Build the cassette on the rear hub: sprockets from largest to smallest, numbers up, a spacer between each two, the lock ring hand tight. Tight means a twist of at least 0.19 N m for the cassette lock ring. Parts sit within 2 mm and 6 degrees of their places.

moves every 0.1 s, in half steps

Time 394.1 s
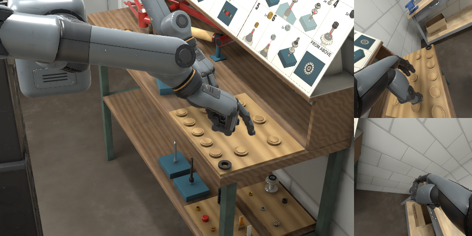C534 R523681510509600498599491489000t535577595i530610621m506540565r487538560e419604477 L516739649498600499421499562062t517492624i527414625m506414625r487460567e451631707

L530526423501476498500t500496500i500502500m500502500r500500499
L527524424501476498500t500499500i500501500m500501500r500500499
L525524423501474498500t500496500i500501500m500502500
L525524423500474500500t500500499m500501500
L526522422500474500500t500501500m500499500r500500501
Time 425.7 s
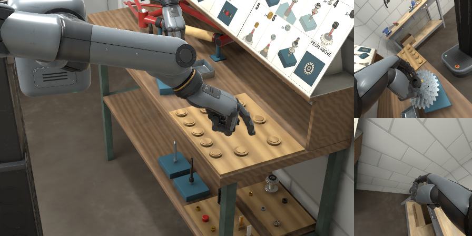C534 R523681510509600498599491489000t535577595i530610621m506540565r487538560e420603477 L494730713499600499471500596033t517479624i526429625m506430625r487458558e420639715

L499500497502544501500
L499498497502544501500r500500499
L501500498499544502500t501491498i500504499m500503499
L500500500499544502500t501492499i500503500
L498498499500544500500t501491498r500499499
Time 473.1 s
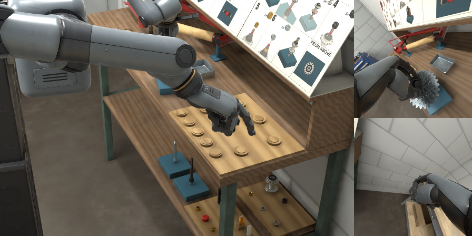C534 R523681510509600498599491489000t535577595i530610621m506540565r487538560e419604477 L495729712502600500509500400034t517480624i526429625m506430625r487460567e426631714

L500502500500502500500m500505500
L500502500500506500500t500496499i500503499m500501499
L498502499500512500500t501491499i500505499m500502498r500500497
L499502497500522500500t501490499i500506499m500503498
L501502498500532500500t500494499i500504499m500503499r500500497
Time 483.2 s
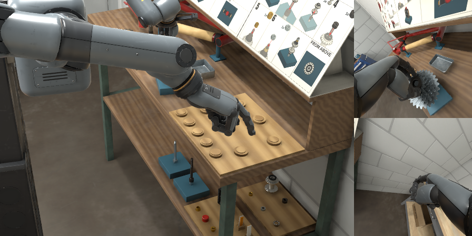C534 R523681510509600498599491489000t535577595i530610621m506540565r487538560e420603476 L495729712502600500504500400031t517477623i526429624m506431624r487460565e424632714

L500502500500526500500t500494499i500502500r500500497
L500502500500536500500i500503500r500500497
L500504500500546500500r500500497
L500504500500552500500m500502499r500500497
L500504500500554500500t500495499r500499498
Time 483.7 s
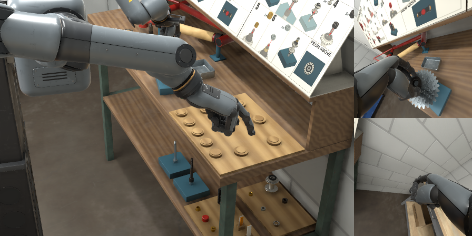C534 R523681510509600498599491489000t535577595i530610621m506540565r487538560e420603476 L494729712501600500471500404030t517477623i526429625m506431624r487460561e417630714

L500504500500554500500
L500504500498554499500m500502500
L500504500498554499500
L498506499500556500500
L498506499500556500500
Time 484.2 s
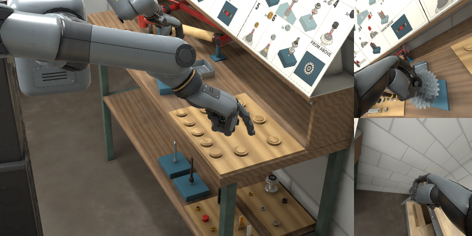C534 R523681510509600498599491489000t535577595i530610621m506540565r487538560e420603476 L494729712501600500428501431029t518476623i526430625m506431624r487459560e408625713

L500506500497554501500
L500508500497554501500
L500508500500554500500
L499508502500554500500
L501506503498554499500
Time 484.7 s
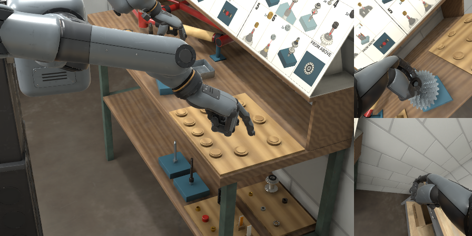C534 R523681510509600498599491489000t535577595i530610621m506540565r487538560e420603476 L494729712501600499402501479026t519474622i526431624m506432624r487459560e405623712

L500508504499548502500
L499510506499534502500t498496500i500501500m500502500
L500510504499524502500
L501510503497522501500i500502500
L503510504498522499500t498498500m500504499r500499499
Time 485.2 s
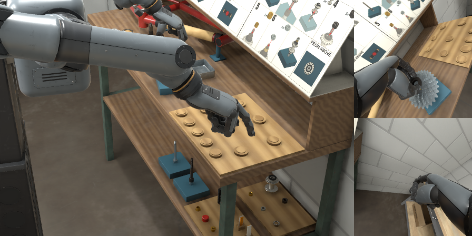C534 R523681510509600498599491489000t535577595i530610621m506540565r487538560e420603476 L494729712500600499400500507023t520471622i525432625m506431625r487459560e405623712

L503510504500530500500t498497500i500503500r500499498
L503510504500544500500e508522506
L501512503500552500500
L500512504500554500500i500501499r500499498
L503510504500556500500
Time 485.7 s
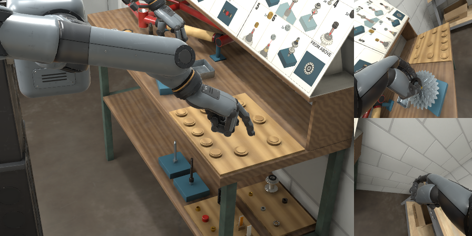C534 R523681510509600498599491489000t535577595i530610621m506540565r487538560e419604476 L493729712499600499410500543023t521472623i525434624m506432624r486458558e407627713

L503510504500554500500t497496499
L501510503500554500500
L501510503500556500500
L501510503499556502500
L503510504499554502500
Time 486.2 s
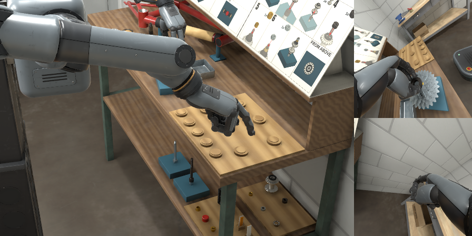C534 R523681510509600498599491489000t535577595i530610621m506540565r487538560e419604476 L494729713499600500442500582022t519471623i525434624m506432624r486457556e414634715

L502510501499554502500
L500510500500556500500
L498510499500556500500
L500510500499554502500
L500510500499554502500
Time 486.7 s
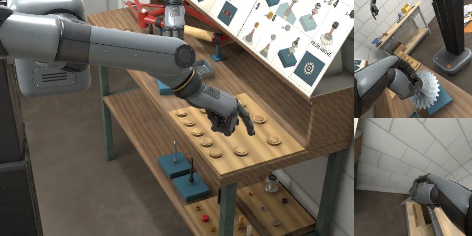C534 R523681510509600498599491489000t535577595i530610621m506540565r487538560e419604476 L494729713499600500494500600022t519471623i525434624m506433624r486457556e424641715

L500510500499556502500
L500510500500556500500
L500508500500556500500
L501508498499550502500
L501508498499542502500
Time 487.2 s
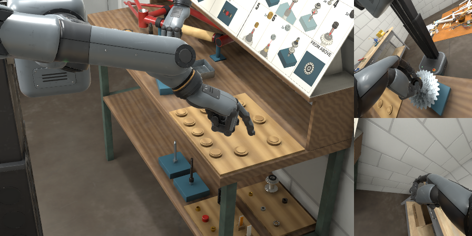C534 R523681510509600498599491489000t535577595i530610621m506540565r487538560e419604476 L494729713499600501537500593022t519472623i525434624m506432624r486457556e433645713

L501508498499532502500
L498510499502522501500
L498510499500514500500
hold
L500510500499502502500
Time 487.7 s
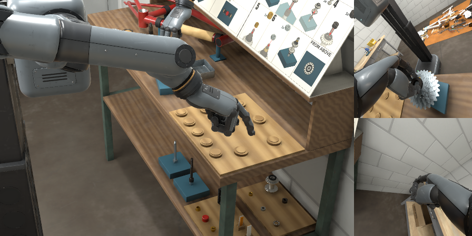C534 R523681510509600498599491489000t535577595i530610621m506540565r487538560e419604476 L494729713499600501553500585022t519472623i525434624m506433624r486457556e436646712

hold
hold
L498506499t499497499i500499500m500502499r500501501
L498504499t498500500i500498501m500499500r500502504
Lt498509501i501491501m500492500r500500506
L501502498t498512501i501489501m500489501r500502508
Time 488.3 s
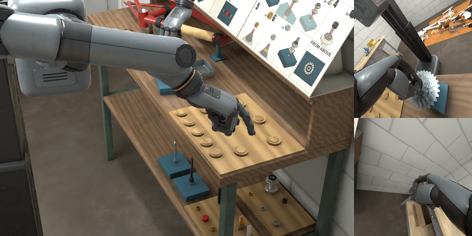C534 R523681510509600498599491489000t535577595i530610621m506540565r487538560e419604476 L494729713499600501554500584029t518474623i526428625m506428624r487458561e436646712

L501502498t498514501r500501507
Lt499512500m500496500
Lt500504500
Lt500499500
hold
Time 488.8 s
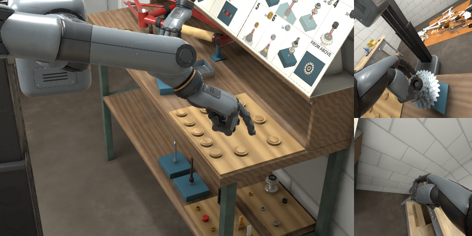C534 R523681510509600498599491489000t535577595i530610621m506540565r487538560e419604476 L494729713499600501554500584047t517486623i526423625m506422624r487459567e436646712

Lt500501500i500497500m500497500
L500500500500494500500
L500500500500486500500i500497500
L499498502500476500500
L499498502500466500500
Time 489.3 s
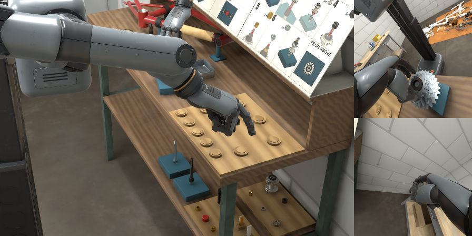C534 R523681510509600498599491489000t535577595i530610621m506540565r487538560e419604476 L494729713498600501542500591051t516487623i527419625m506419624r487459567e435646713

L500500500500452500500
L500500500500440500500
L500500500501434498500
L500500500501432498500
L500500500498432499500
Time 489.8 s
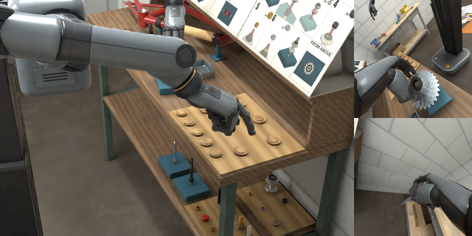C534 R523681510509600498599491489000t535577595i530610621m506540565r487538560e419604476 L494729713498600500484499599051t517487623i527419625m506419624r487459567e424642715

L500500500498434499500
L500500500501434498500
L500500500501432498500
L500500500501432498500
L500500500501436498500t500499500i500502500m500502500
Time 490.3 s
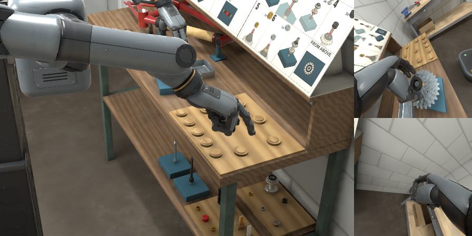C534 R523681510509600498599491489000t535577595i530610621m506540565r487538560e419604476 L494729713498600500433499575051t517487623i527419625m506419624r487459567e412634714

L500502500498446499500t500495500r500500499
L500504500498458499500t500497500i500502500r500501500
L499504502501470498500t500496500i500502500m500502500
L499504502501480498500t501489499i500506499m500506499r500500498
L500504500500490500500t500497500i500505500m500504500r500499500
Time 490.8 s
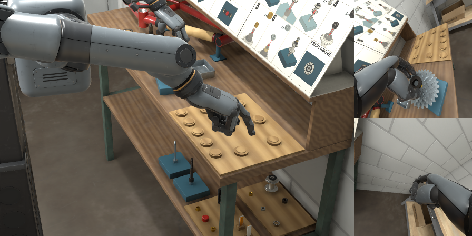C534 R523681510509600498599491489000t535577595i530610621m506540565r487538560e419604476 L494730713499600499411500546041t517481623i526423625m506423624r487460566e407629713

L501504498t500495500m500503500r500500499
L502504496t501489498i500505499m500505499r500500498
L501504498t502479495i499509498m500509497r500500497
L503506499t502476493i499510498m500509497r500500497
Lt503474493i499512498m500510498r500500497
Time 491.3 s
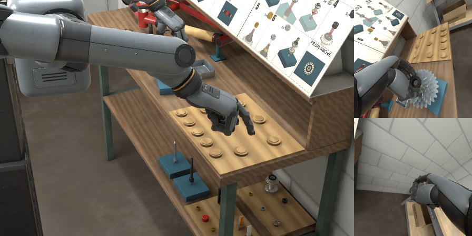C534 R523681510509600498599491489000t535577595i530610621m506540565r487538560e419604476 L493730713499600499410500544033t516478623i526428624m506429623r487460563e407629713

L503508499r500500497
Li499512498r500500497
L503510499r500500497
Lt503473492
hold
Lt503474493i499510498m500507498r500499499
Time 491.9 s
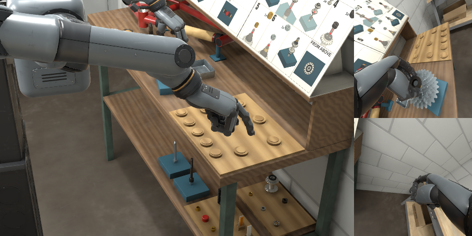C534 R523681510509600498599491489000t535577595i530610621m506540565r487538560e419604476 L494730713499600499410500544032t516479624i526429624m506431624r487459558e407629713

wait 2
Lt503475493i499509498r500499499
hold
Lt503476494m500506498r500499499
hold
L503510499500504500500
L503510499500508500500t503476493
L503510499500516500500
L501510498500526500500
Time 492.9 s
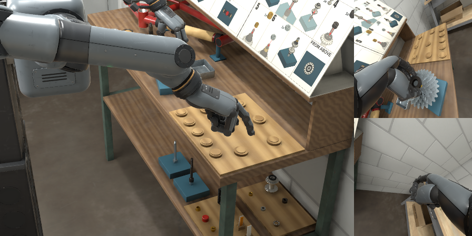C534 R523681510509600498599491489000t535577595i530610621m506540565r487538560e419604476 L494730713499600499413500549032t518479624i526429624m506431623r486457556e408630713

L501510498500532500500t501473492i499510498m500507498
L501510498500532500500
L502510496500532500500
L500510496499534502500m500506498
L498510495499534502500t499475493m500505499e522516504
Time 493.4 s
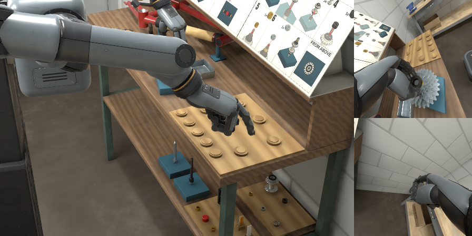C534 R523681510509600498599491489000t535577595i530610621m506540565r487538560e419604476 L494730713500600499427500568032t518478624i526428624m506432623r486457556e411634714

L496510494499534502500
L495510491499534502500t500477494m500503499
L494508490499534502500t501479495i499509498m500502499
L493508492499534502500t501481495m500500499
L494510493500534500500
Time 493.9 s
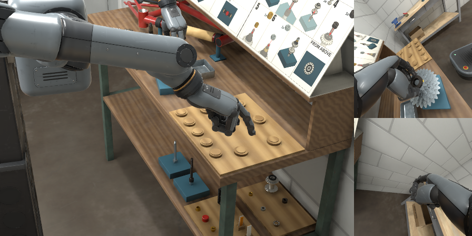C534 R523681510509600498599491489000t535577595i530610621m506540565r487538560e420603476 L494730714499600499452500588031t516478623i526428624m506432623r486457556e417638715

L494508493502534501500t501481495m500502500
L496508494501534503500t501476493i499512497m500504499
L498508495499534502500t501474493m500506499
L497508496499534502500t501474492
L495508496499534502500
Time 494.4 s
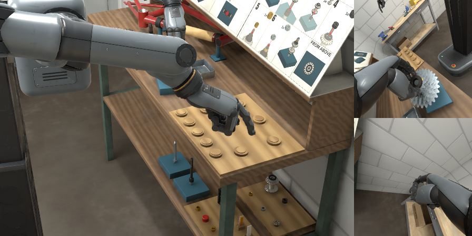C534 R523681510509600498599491489000t535577595i530610621m506540565r487538560e420603476 L494730714499600500476500597031t517478623i526428624m506432623r486457556e422642715

L494508495499534502500t501474492
L492508494501534503500i499512498
L489508495501534503500
L488506497499534502500t501477494m500502500
L486508496499534502500t501479494i499510498m500501500
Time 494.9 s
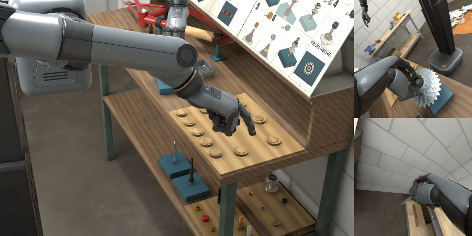C534 R524681510509600498599491488000t535577595i530610621m506540565r487538560e420603476 L496730713499600500507500600029t515477623i526428624m506435623r486457556e428645714

R497498501 L484508497501534503500t502481495i499509498m500499500
L483508499501534503500t503484496i500508498m500496500
L487508500499534502500t503485497i500507499
L489508499499534502500t504483496i500508499m500501500
L492508498501532503500t505479495i499509498m500504499
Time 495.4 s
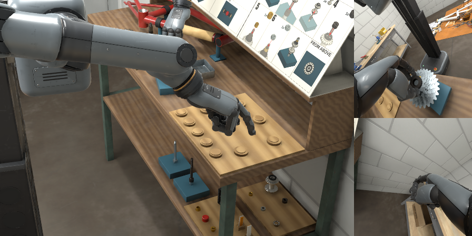C534 R523681510509600498599491489000t535577595i530610621m506540565r487538560e420603476 L495730713500600500533500594032t514478623i526428624m506431623r486457556e433646713

R498500499 L495508497501532503500t505474493i499511498m500507499
L495508497499526502500t504473492m500507498
L492508498499518502500t502473492
L491508500t501474492m500504498
L491508500499506502500
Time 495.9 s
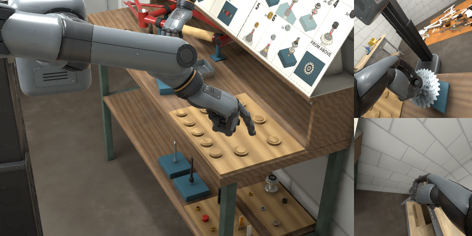C534 R523681510509600498599491489000t535577595i530610621m506540565r487538560e420603476 L495730713499600501552500585032t517478624i526428624m506433623r486457556e437647712

Lt501475493m500503499
hold
Lt501477494i499510498m500503500
L493504501t500490498i500504499m500501500
L493500501t500499500i500501500m500501500
L493498501t500501500i500499500m500499500
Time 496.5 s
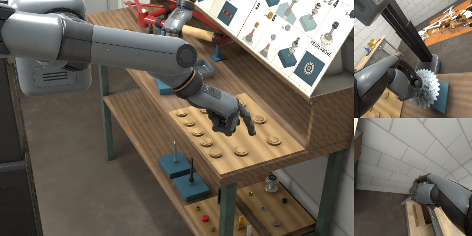C534 R523681510509600498599491489000t535577595i530610621m506540565r487538560e420603476 L495730713499600500553500585032t517479624i526428624m506432623r486457556e437647712

L495496502t500501500i500498500m500498500
L497496501t501501500i500497500m500498500
Lt501503500i500496500m500496500
Lt500508499i501494500m500493500r500501504
Lt500505500i500496500m500493501r500501505
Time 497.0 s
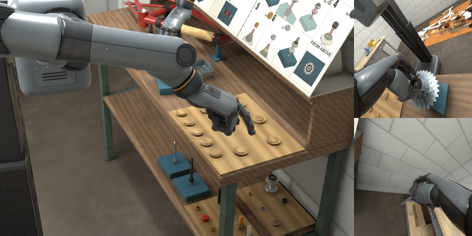C534 R523681510509600498599491489000t535577595i530610621m506540565r487538560e420603476 L494729713499600500554500584042t517484624i526423624m506427623r487458557e436646712

Lm500495501r500501505
Lt500499500m500497501r500501505
Lt500499500i500499500r500501505
L500498500500496500500t500501500i500498500m500497500
L500498500500490500500
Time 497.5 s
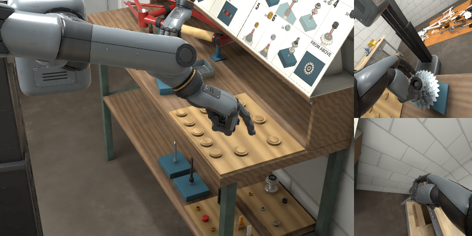C534 R523681510509600498599491489000t535577595i530610621m506540565r487538560e420603476 L494729713499600500553500585049t517486624i527421624m506421625r487460566e436646712

L500498500500480500500r500500501
L500500500500470500500i500499500
L499500502500454500500
L500502500501440498500
L500500500501434498500
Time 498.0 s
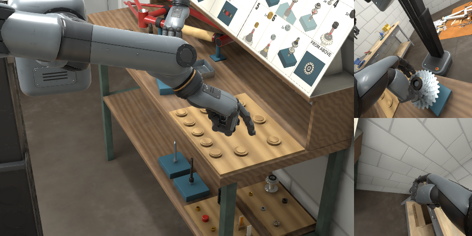C534 R523681510509600498599491489000t535577595i530610621m506540565r487538560e420603476 L494729713499600500526500597052t517487624i527419624m506419624r487460567e430645714

L499498502500432500500e455474507
L500498500500432500500
L500500500500432500500t500499500i500501500m500501500
L500502500498440499500t500497500
L500504500499454497500t500499500
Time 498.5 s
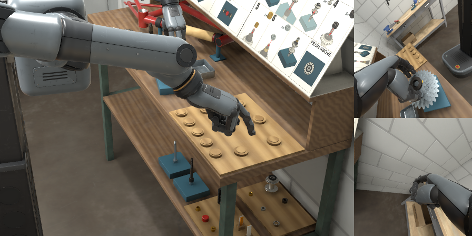C534 R523681510509600498599491489000t535577595i530610621m506540565r487538560e420603476 L494729713498600500459500591050t517486624i527420624m506420624r487460567e418638715

L500504500501468498500t500497500i500501500m500501500
L500504500500476500500t500487498i499507500m500506499r500500498
L500504500500486500500t499497500i500503500m500503500r500501500
Lt500497500i500505500m500504500r500500501
L501504498t500503501i500504500m500504501
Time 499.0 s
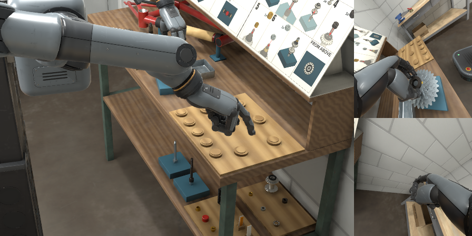C534 R523681510509600498599491489000t535577595i530610621m506540565r487538560e420603476 L494730713498600499442499582040t517481623i526424624m506424624r487460566e414636715

hold
L500504500i500504500m500504500
L497506501i500504500m500505500
L499508502500500500500i500504500m500505500
Li500505500m500505500
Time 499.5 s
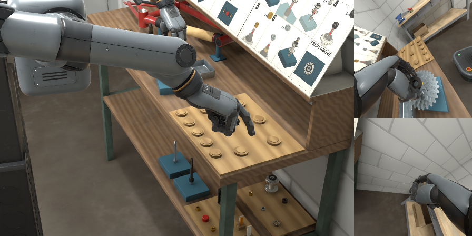C534 R523681510509600498599491489000t535577595i530610621m506540565r487538560e420603476 L494730712499600499442500582036t517483624i526430625m506430624r487460567e414636715

L498508504t501488498i500504499m500504499r500500499
Lt502472493i499511497m500510496r500500497
Lt504459486i499518494m500516493
Lt504460485i499518494r500500497
Lt505459485i498520494m500518493r500500497
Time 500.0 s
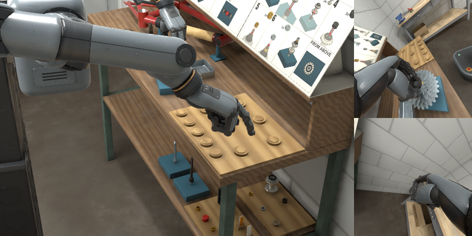C534 R523681510509600498599491489000t535577595i530610621m506540565r487538560e420603476 L494730713499600499442500582032t516480624i526431624m506432624r487459564e414636715

Lr500500497
Lt504462486i498519494m500517493r500500497
L499508502500504500500t504465489i499516496m500515495r500500497
L499508502500508500500t503469490i499514496m500513495
L497508501500516500500t503471492i499513497m500512496r500499497
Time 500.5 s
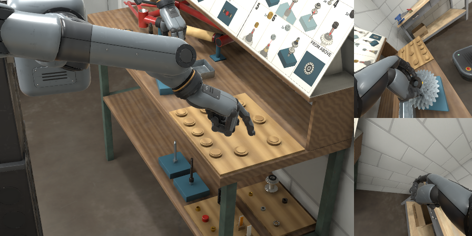C534 R523681510509600498599491489000t535577595i530610621m506540565r487538560e420603476 L494730713499600499444500583031t517480624i526431624m506433624r487459559e415636715

L497508501500522500500t502473493i499512497m500511496
L497508501500526500500t502475493m500510496
L497508501500528500500t501476494i499512497m500509497r500499499
L497508501500530500500
L496508500499530502500t499473492i499514496m500510496r500499499
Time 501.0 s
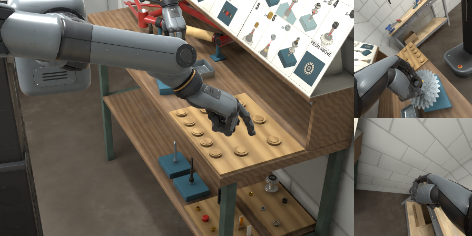C534 R523681510509600498599491489000t535577595i530610621m506540565r487538560e420603476 L494730713499600500464500593031t519480624i526430625m506434624r487458557e419640715

L496510500501530503500t499471492i499515496
L496510500502530501500t499468490i499516496m500512496
L494510499500530500500t497465488i499518495m500513495
L494510499499532502500t498464488
L494510499499532502500t497465488
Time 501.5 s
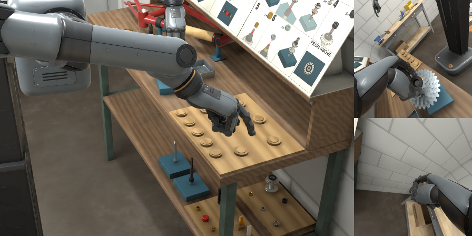C534 R523681510509600498599491489000t535577595i530610621m506540565r487538560e420603476 L494730713499600500487500599031t520480624i526431624m506434624r486457556e424643715

L496510500500532500500t502467490i499516496m500512495
L496510500502530501500t502470491i499514496m500511495
L496510500501530503500t500472492i499513497m500510496
L493510501499530502500t498474493i499513497m500509497
L491510500499532502500t496475493m500508497
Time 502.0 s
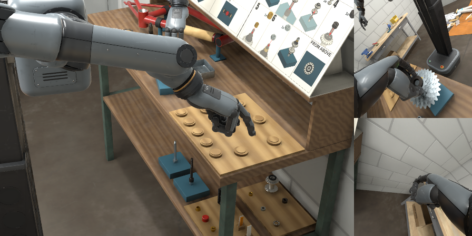C534 R523681510509600498599491489000t535577595i530610621m506540565r487538560e420603476 L495730713499600500512500599031t524480624i526430625m506435624r486457556e429645714

L490510502501532503500i499512497m500507498
L490510502501530503500t499477494m500505498
L488510503502530501500t501478494
L485510504500530500500t501476494i499514497
R498498504 L485510504499530502500t500473493i499516496m500505498
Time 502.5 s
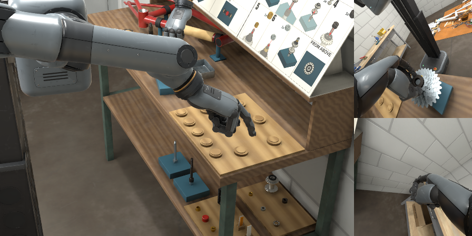C534 R524681510509600498599491488000t535577595i530610621m506540565r487538560e420603476 L496730712500600500537500593030t522479624i526429625m506437623r486457556e434647713

L484510506501530503500t500471492i499517496m500505498
L484510506501526503500t500472492i499516496
L483510507501518503500t501474492i499515496m500503498
L483510507501510503500t502476493i499514496m500501499
Lt502478494i499514497m500499500
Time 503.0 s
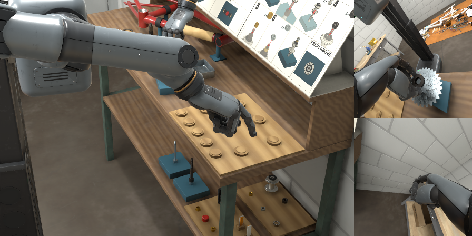C534 R524681510509600498599491488000t535577595i530610621m506540565r487538560e420603476 L496730712500600500552500585028t521478624i526429625m506439622r486457556e437647712

L482510509501504503500i499514497
hold
L486508507t504480495i499513497m500501500
R495498502 L492506503t503491498i499506499
L497504501t501500500i500499500m500501500
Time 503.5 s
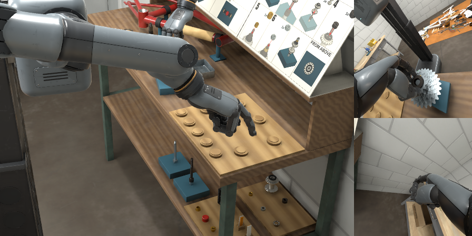C534 R524681510509600498599491489000t535577595i530610621m506540565r487538560e420603476 L496730712500600500553500585030t518479624i526429625m506437623r486457556e437647712

L496500503t501501500i500498500m500499500
L493498506
Re498508499 L491498505t501501500i500498500m500498500
R498498499 L491498505t501503500i500497500m500498500e496488503
Re498506499 L491498505t500507499i501492500m500488500r500501504
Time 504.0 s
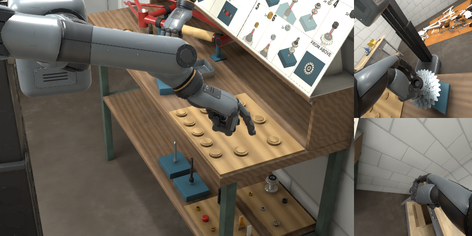C534 R523681510509600498599491489000t535577595i530610621m506540565r487538560e419605476 L494729713499600501553500585036t519482624i526426625m506434623r486457556e437646712

Lt499509500i501491500m500482501r500501505
Lt498505500i500495500r500500506
Lt498501500i500499500m500494501r500501505
Lm500501500r500501505
Lm500502500
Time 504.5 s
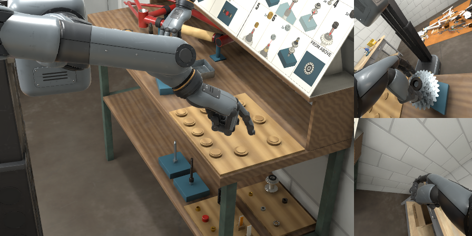C534 R523681510509600498599491489000t535577595i530610621m506540565r487538560e419604476 L494729713499600501553500585054t517489623i527419625m506418624r487459564e437645712

R500500500e505492504 L497498501t500498500i500501500m500501500r500501502
L497498501500496500500t500496500m500501500
L500500500500490500500t500499500
L502502501500480500500
L502500501500470500500
